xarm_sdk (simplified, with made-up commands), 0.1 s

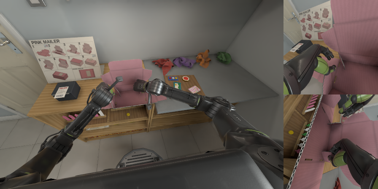R 529 -67 41, 58 -23 -78, 38 93 1, 0, tips 14 44 121, 20 57 124, 4 54 122, -10 43 56, -22 42 51. L 501 126 82, 36 -21 -91, -77 -62 -17, 26, tips 15 -26 124, 24 -67 125, 6 -67 125, -10 -40 66, -21 -39 59. Base. Head -8 52. Camera 94 -11 542, 61 -9 -79, -14 -99 0
right.set_servo_cartesian([529.4, -67.4, 41.3, 179.5, 38.6, 157.4])
right.set_gripper_position(0)
right.move_thumb(13.7, 44.0, 120.9)
right.move_index(19.7, 56.8, 123.9)
right.move_middle(3.9, 53.8, 122.3)
right.move_ring(-10.0, 43.3, 55.6)
right.move_little(-21.6, 41.6, 51.1)
left.set_servo_cartesian([500.5, 126.0, 82.0, -169.6, -22.6, -55.4])
left.set_gripper_position(230)
left.move_thumb(15.1, -26.3, 124.0)
left.move_index(23.9, -67.4, 124.9)
left.move_middle(6.4, -67.2, 124.9)
left.move_ring(-10.0, -40.1, 65.8)
left.move_little(-21.4, -38.6, 59.3)
base.move(0.0, 0.0, 0.0)
head.move(-8.1, 51.9)

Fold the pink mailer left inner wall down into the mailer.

right.set_servo_cartesian([529.0, -67.8, 33.4, 180.1, 38.0, 157.8])
right.move_thumb(20.0, 74.0, 103.0)
right.move_index(20.2, 38.6, 115.8)
right.move_middle(5.2, 38.9, 113.4)
right.move_ring(-10.1, 43.6, 55.3)
right.move_little(-21.2, 41.2, 51.5)
left.set_servo_cartesian([491.0, 146.5, 97.2, -166.3, -21.3, -56.7])
left.set_gripper_position(277)
left.move_thumb(15.1, -22.6, 124.0)
left.move_index(23.9, -70.5, 124.9)
left.move_middle(6.4, -70.8, 124.9)
left.move_ring(-10.1, -40.0, 65.7)
left.move_little(-20.9, -38.6, 59.1)
base.move(0.1, 0.2, 0.0)
